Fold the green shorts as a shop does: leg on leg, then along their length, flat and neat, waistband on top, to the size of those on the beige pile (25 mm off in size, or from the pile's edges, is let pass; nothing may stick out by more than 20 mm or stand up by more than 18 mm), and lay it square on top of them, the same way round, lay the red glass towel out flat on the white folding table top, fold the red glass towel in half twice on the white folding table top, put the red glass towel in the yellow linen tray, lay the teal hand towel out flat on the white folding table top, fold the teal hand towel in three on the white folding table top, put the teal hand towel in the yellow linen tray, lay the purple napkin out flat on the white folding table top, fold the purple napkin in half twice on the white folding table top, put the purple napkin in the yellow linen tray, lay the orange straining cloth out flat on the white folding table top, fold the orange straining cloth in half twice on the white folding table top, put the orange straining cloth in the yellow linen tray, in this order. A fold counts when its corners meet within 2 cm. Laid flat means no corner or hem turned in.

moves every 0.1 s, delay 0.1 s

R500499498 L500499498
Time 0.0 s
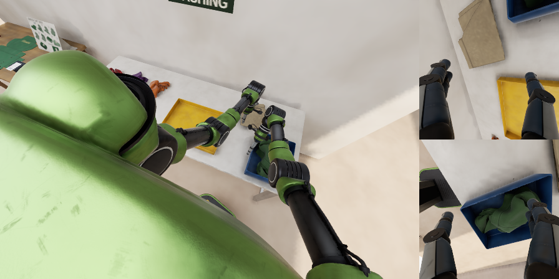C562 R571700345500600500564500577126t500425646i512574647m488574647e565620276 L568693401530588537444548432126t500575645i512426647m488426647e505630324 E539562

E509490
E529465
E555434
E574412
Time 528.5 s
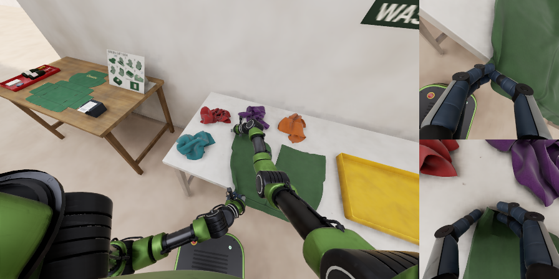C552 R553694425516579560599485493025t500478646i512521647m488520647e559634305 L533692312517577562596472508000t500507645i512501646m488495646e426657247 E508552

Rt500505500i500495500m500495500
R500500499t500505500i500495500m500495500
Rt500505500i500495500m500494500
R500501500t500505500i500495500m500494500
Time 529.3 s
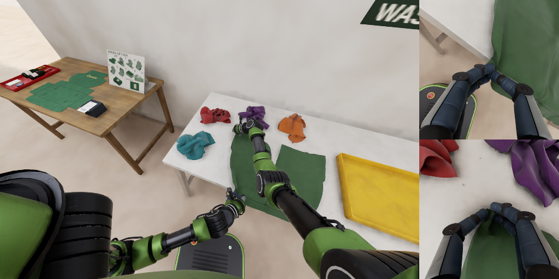C552 R553693425516578560599485493004t500489646i512510647m488511647e559634305 L533692312517577562596472508000t500507645i512501646m488495646e426657248 E508552

R500502499t500506500i500494500m500493499
R500502499t500506500i500494500
Rt500506499i500494499m500493499
Rt500506499m500493499
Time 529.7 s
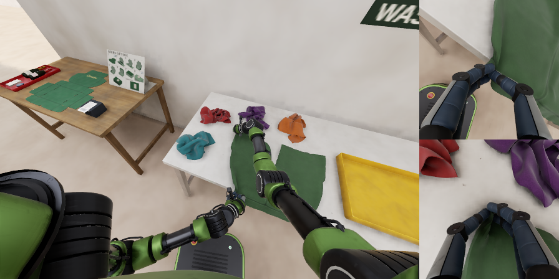C552 R553693425516578560599485493000t500494647i512504647m488509648e559634305 L533692312517577562596472508000t500507645i512501646m488495646e426657248 E508552

R500502498t500503499i500498500m500497499
Rt500515492i500490495m500488494
Rt500526484i500480490m500479489
Rt500533476i500474484m500472484
Rt500531478
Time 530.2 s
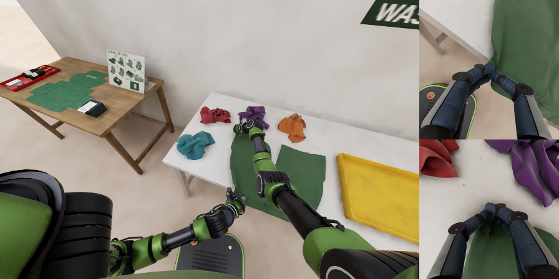C552 R553693425516578560599485493000t500497645i512501646m488508647e559634305 L533692312517577562596472508000t500507645i512501646m488495646e426657247 E508552

Ri500478486
hold
hold
R499502499
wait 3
R500495497 L500496499501503501500
R500488496 L501492498502507503500
R501478495 L501487498504512505500
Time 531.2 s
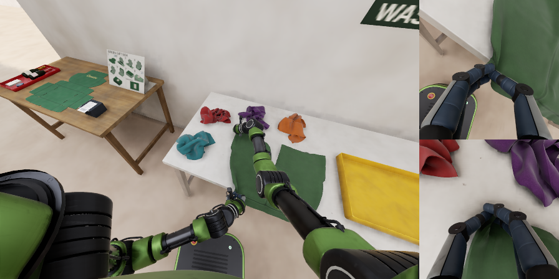C552 R553693425516579560599485493000t500498644i512498645m488507647e559634305 L533691312518577562596473506000t500507645i512501646m488495646e426657247 E508552

R502470495t500525484i500483490m500477488 L503484497505515506500
R503466494501500500500t500520489i500488493m500481492 L503482496505515505500
R505466494t500514493i500492496m500486494 L504481496504513504500
R507466494502499500500 L504482496503511504500
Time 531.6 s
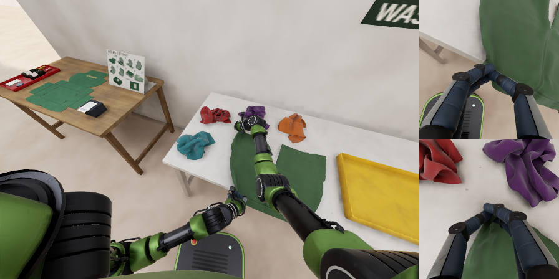C552 R554683423516578560599485493000t500498645i512499645m488508647e560637302 L534686311523574563597479489000t500507645i512501646m488495646e425656246 E508552

R509466494 L505483496503510503500
R510467493502499501500 L506484496503509503500
R512467493502499501500 L506484495503508503500
R514467493502499501500 L507484495503508503500
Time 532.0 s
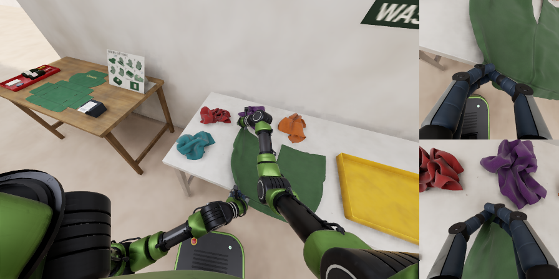C552 R557671421515577562599486494000t500497645i512500646m488508647e561638300 L536680310528573562596484477000t500507645i512501646m488495646e426657245 E508552

R515467493 L507485495502508502500
R516468492501499501500 L507486496502507502500
R517469492501498501500 L507486496502507503500
R519470492502498501500 L507487495503507503500
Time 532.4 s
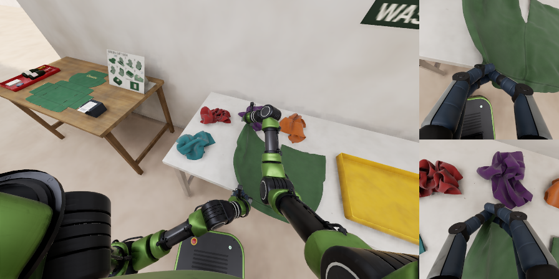C552 R562660419513576563599487495000t500497645i512500646m488508647e563639300 L539675309531572562594487468000t500507645i512501646m488495646e428657246 E508552

R519471492 L508488495503507503500
R521472491502499500500 L508489495503507502500
R520474491 L508489495502507502500
R518478491501499500500 L507491496502506502500
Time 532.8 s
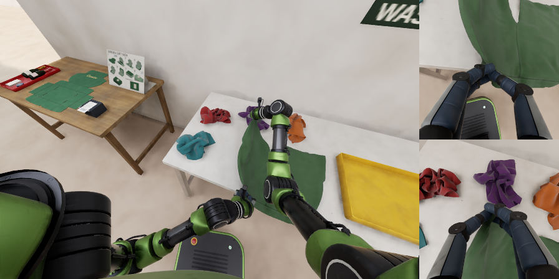C552 R569650416511575565599488497000t500497645i512500646m488508647e567638300 L542671307534571561591492459000t500507645i512501646m488495646e430658248 E508552

R513483493 L506493497501505502500
R508490495
hold
R501498499501500500500
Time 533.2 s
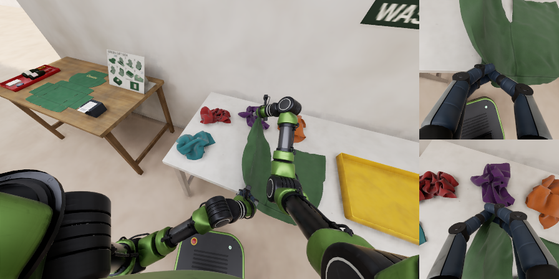C552 R574645414511575566599488498000t500497645i512500646m488508647e569637300 L544669307536571560589494454000t500507645i512501646m488495646e433658249 E508552

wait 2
R499499499
hold
L499499498
R498499499
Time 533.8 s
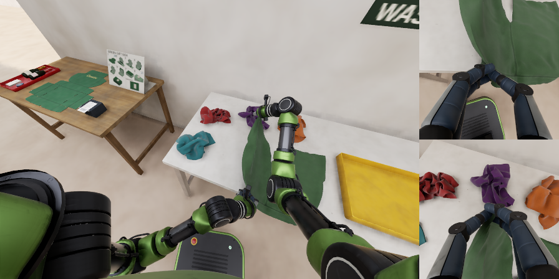C552 R574645414510574566599488497000t500497645i512500646m488508647e570638300 L544669307536571560589494454000t500507645i512501646m488495646e433658249 E508552

hold
hold
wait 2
B500499500
B498493500
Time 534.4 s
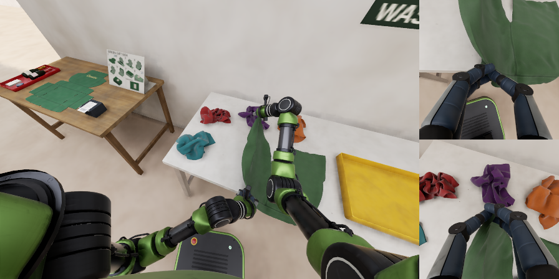C552 R574645414511574566599488497000t500497645i512500646m488508647e570638300 L543669306536571560589494454000t500507645i512501646m488495646e433658249 E508552

B495482500
B492468500
R505499497500500501500 B489456500
R506499497 B487448500
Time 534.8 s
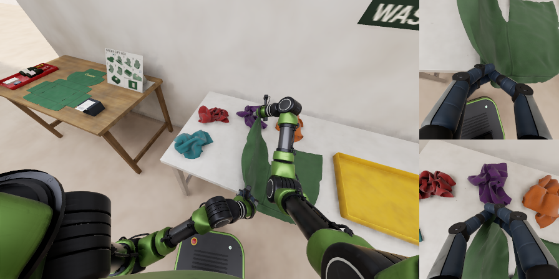C552 R580643406511574566599487497000t500497645i512500646m488508647e576636291 L549667298537571560588493454000t500507645i512501646m488495646e439656241 E508552

B485442500
B485440500
B485441500
B486445500
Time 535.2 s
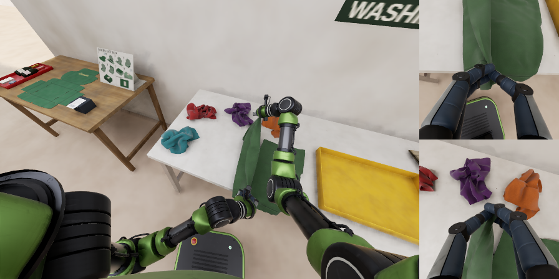C552 R578646407511574566599489497000t500497645i512500646m488508647e573639293 L547670300536571560588494454000t500507645i512501646m488495646e436660243 E508552

B488452500
B491462500
B494474500
L496500500500500499500 B497488500
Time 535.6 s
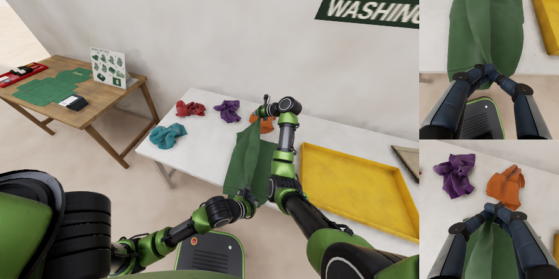C552 R574642410510574566599489498000t500497645i512500646m488508647e569634296 L544665302536571560589494454000t500507645i512501646m488495646e433655245 E508552

hold
hold
hold
L502499498
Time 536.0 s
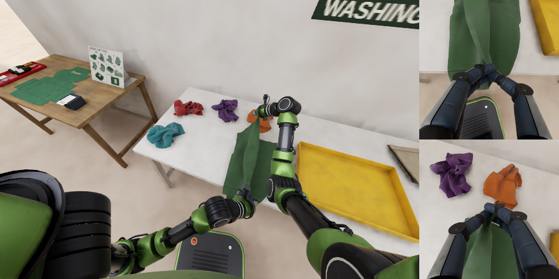C552 R569642411511574566599488497000t500497645i512500646m488508647e564635296 L538666303537571560588494454000t500507645i512501646m488495646e427656246 E508552

hold
hold
hold
hold
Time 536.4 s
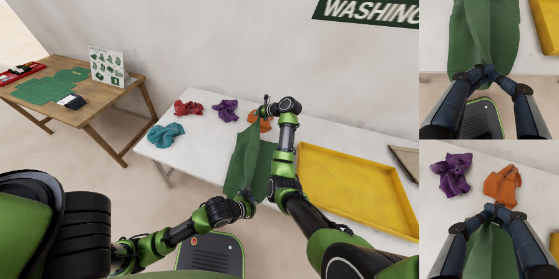C552 R570642410511574566599489497000t500497645i512500646m488508647e565635296 L539666303537571560588494453000t500507645i512501646m488495646e427656246 E508552

hold
hold
hold
hold
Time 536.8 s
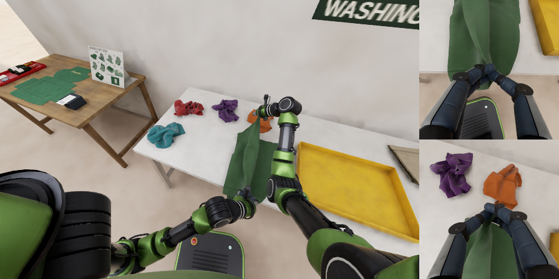C552 R570642410511574566599489497000t500497645i512500646m488508647e565635296 L539666303537571560588494453000t500507645i512501646m488495646e428656246 E508552

hold
hold
hold
hold
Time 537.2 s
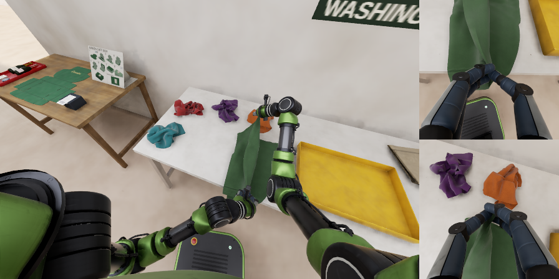C552 R570642410511574566599489497000t500497645i512500646m488508647e565635296 L539666303537571560588494453000t500507645i512501646m488495646e428656246 E508552

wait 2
R504501497 L501500499
R510503495500499499500 L502502498500501500500
R518506492500498498500 L504504498501502500500
R525508490500498498500 L505505497501502501500
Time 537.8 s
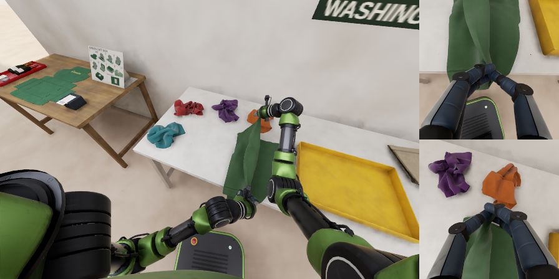C552 R572643410511574566599488497000t500497645i512500646m488508647e566635295 L539667303537571560588494453000t500507645i512501646m488495646e428656246 E508552

R528510488500498498500 L506506497501503501500
R529511488500497498500 L506506497
R528512488499497497500 L505507497500503500500
R528513489499497497500 L505508497500503500500
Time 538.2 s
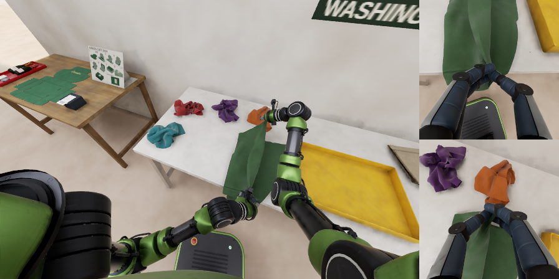C552 R582647406511574566599485500000t500497645i512500646m488508647e569636293 L541669302538571559587495450000t500507645i512501646m488495646e428656247 E508552

R526515489499497497500 L505508497501503501500
R526516489 L505508498501503501500
R526516490500498498500 L505509497501503501500
R526516490500497497500 L504509497
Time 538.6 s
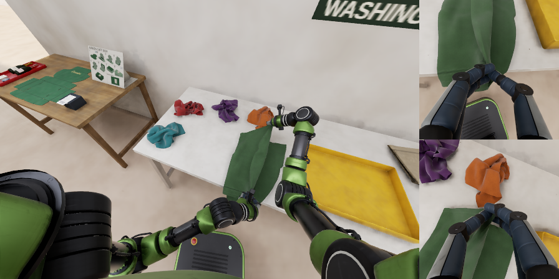C552 R591653402511574566598483504000t500497645i512500646m488508647e573637291 L543672302539571559585496447000t500507645i512501646m488495646e429656247 E508552

R525517490500497497500 L504509497500503501500
R525519490500497497500 L504510498500503501500
R524520491500496497500 L504510498501503500500
R524520491499496496500 L503511498501502500500
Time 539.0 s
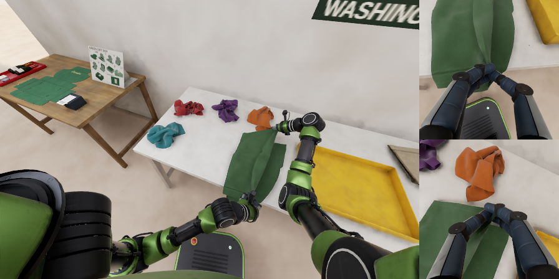C552 R600659399511574566598479507000t500497645i512500646m488508647e576638288 L545676301541571557583498444000t500507645i512501646m488495646e430656247 E508552

R522521491499495496500 L502511498501502500500
R521522491499495496500 L503511498501502500500
R520523492500495496500 L503511498
R520524492500496496500 L503511498501502500500
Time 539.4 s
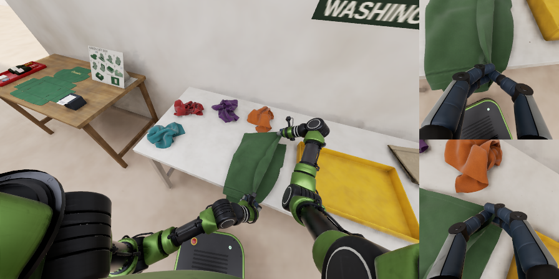C552 R608667396510574566596475513000t500497645i512500646m488508647e579638287 L546680301542570557582498442000t500507645i512501646m488495646e430656247 E508552

R519525492499496497500 L502511499
R518526492499496497500 L502512499501502500500
R517526493499495497500 L502512499
R516526493500496496500 L502511498501502501500
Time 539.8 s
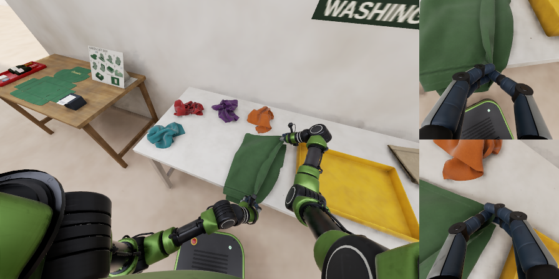C552 R615677394509574566594472519000t500497645i512500646m488508647e582637286 L548684301543570557581499441000t500507645i512501646m488495646e430656247 E508552

R513522494500496497500 L501509498
R508517495500497497500 L501507499
R505509497 L500505499
hold
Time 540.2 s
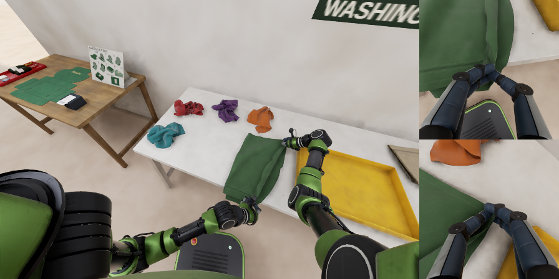C552 R620684392509574567592469523000t500497645i512500646m488508647e584636286 L548687300543570557580500440000t500507645i512501646m488495646e430656248 E508552

hold
hold
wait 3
R499501498 L499501499
R500503497 L499503499
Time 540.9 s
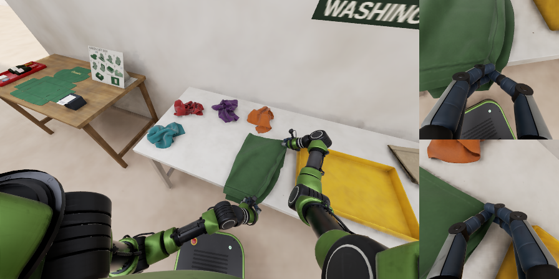C552 R620685392509574566592468523000t500497645i512500646m488508647e584636286 L548688300543570557580500440000t500507645i512501646m488495646e430656248 E508552

R500507495 L498506499
R500509494 L498507499
R500509493 L498507500
R500507495 L498506500
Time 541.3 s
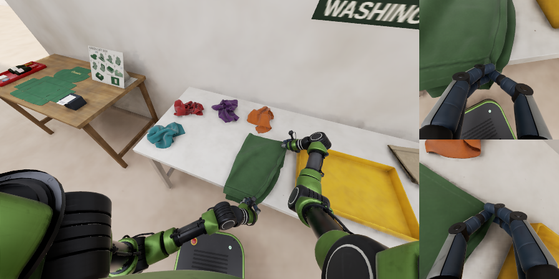C552 R620688391509574566592468523000t500497645i512500646m488508647e584637285 L548690300543570557580500440000t500507645i512501646m488495646e430656247 E508552

R500504496
L499501499
R499500499
hold
